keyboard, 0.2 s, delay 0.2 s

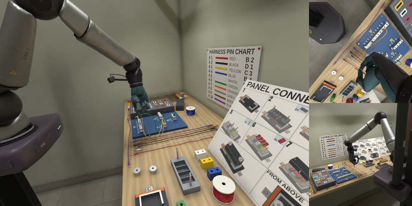R -92 266 559, 20 59 -78, -9 80 59, 0, tips 18 37 106, 19 53 108, 6 45 63, -10 43 56, -22 42 51. Base. Camera 405, -4 35 94, 99 12 0

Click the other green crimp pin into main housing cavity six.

> a6 r1 w13 e5 l6
